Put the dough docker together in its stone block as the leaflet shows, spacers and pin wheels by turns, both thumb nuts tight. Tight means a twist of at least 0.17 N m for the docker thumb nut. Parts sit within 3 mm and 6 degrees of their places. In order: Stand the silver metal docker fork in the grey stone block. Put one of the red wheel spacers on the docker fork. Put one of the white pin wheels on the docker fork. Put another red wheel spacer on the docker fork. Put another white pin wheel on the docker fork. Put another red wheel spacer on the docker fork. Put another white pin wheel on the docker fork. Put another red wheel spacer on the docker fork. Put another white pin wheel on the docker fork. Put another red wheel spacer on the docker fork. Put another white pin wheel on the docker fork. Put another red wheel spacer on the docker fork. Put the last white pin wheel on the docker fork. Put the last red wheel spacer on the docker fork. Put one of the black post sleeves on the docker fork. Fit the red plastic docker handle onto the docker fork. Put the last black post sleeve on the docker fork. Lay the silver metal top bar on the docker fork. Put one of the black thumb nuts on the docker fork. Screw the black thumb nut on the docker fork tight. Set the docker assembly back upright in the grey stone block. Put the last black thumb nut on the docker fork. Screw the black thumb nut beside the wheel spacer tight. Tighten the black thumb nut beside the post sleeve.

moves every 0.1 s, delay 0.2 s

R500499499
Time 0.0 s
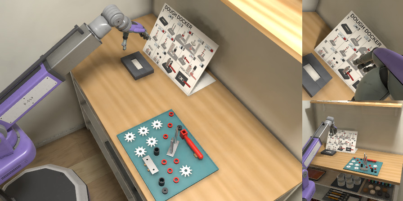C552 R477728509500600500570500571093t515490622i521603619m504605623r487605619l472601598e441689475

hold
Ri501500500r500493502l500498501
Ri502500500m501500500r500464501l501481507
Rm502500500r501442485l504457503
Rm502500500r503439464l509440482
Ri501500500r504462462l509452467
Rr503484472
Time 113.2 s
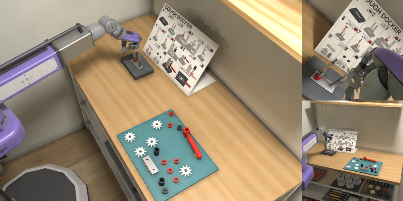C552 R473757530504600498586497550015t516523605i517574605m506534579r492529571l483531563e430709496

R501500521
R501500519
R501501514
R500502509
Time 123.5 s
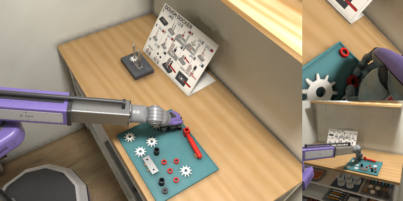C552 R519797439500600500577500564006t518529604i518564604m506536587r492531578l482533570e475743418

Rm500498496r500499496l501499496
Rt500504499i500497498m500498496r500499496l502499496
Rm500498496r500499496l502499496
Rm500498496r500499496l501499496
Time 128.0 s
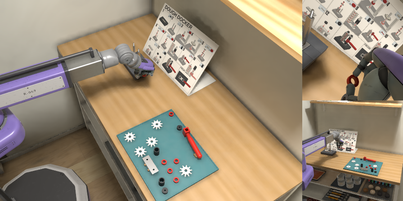C552 R487766494498600498584503554002t518531604i518564604m507533576r492529569l483531561e444716465

R483488530500501500500
R482488530500502501500
R483489529
R485489527
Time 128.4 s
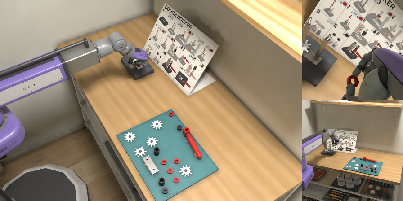C552 R480762506497600497585504553002t518531604i519563604m507533576r492529569l483531561e438712476

R487490525500501500500
R492493524
R497496524
R500499522
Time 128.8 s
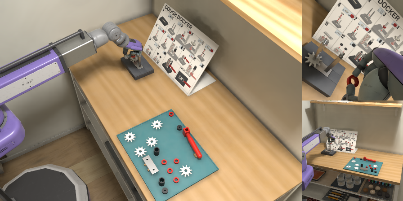C552 R474758517496600497586505551002t518531604i519563604m507533576r492529569l483531561e433708486

R501500522
R501500522
R501499524
R502500523
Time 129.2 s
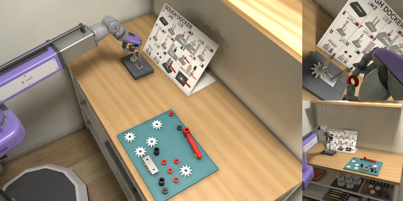C552 R473757527496600497586505551002t518531604i519563604m507533576r492529569l483531561e433708495

R503500523
R502500521
R502500518
R501500514
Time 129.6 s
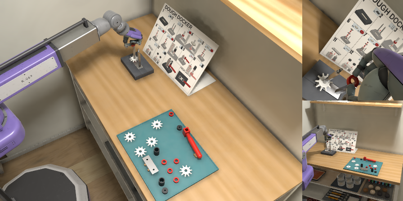C552 R474758537496600497586505551002t518531604i519563604m507533576r492529569l483531561e435708504

R500501509
R499503504
R500505500
R500503499
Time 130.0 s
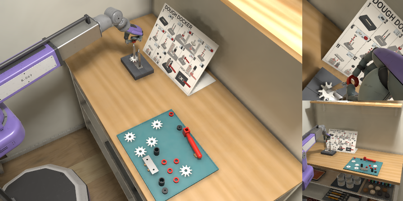C552 R474758544496600497586505551002t518531604i519563604m507533576r492529569l483531561e436708510

hold
hold
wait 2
R500499498
hold
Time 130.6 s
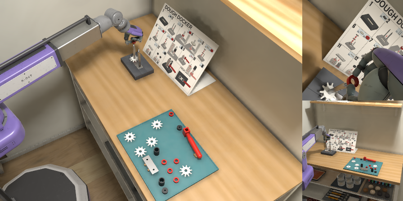C552 R474760544496600497586505551002t518531604i519563604m507533576r492529569l483531561e436710510

hold
R500498498
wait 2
R499500499501500502500
R499500499502500503500
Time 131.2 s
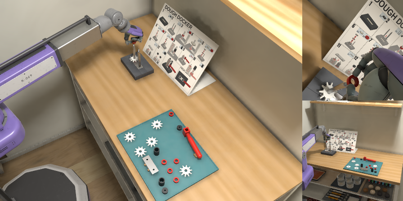C552 R474760544496600497586505551002t518531604i519563604m507533576r492529569l483531561e436709510

R499500499502500504500
R499501499502500504500
R499503499502500503500
R499506499
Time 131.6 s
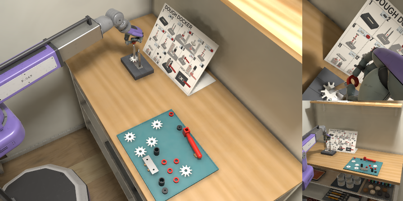C552 R474760544493600499586507551002t518531604i519563604m507533576r492529569l483531561e437709509

R499507499
R499507499
R499506499
R500505499
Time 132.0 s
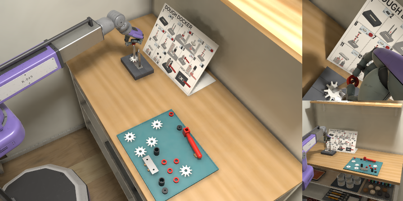C552 R473762544490599501586508551002t518531604i519563604m507533576r492529569l483531561e438711509

R500504498
R501504498
R500504499t501502498i500497499
R500503499
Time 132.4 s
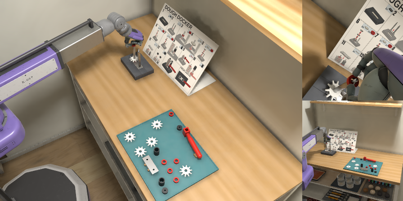C552 R473765544490599501586508551002t518531604i519563604m507533576r492529569l483531561e438713509

R500502499
R500500499
hold
hold
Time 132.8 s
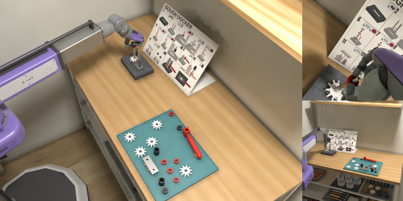C552 R474767544490599501586508551002t519531604i518564605m507533576r492529569l483531561e438715509

Rt499501499i500498499r500500499
Rt501500500i500499500r500500501l500500501
Rt500499500i500501500r499500500l499500500
Rr500500499l501500500
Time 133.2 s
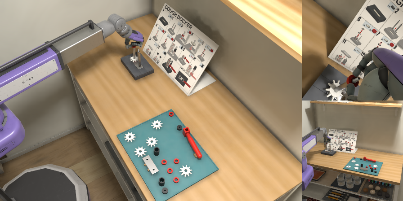C552 R474767544490599501586508551002t519531604i518564605m507533576r492529569l483531561e438715509

Rt500498500i500501500r500500499l501500500
Rt500498500i500501500l501500500
Rt499495500i499505500m500500501r500500501l500500501
Rt499494500i499507500m500501503r500501503l500500504
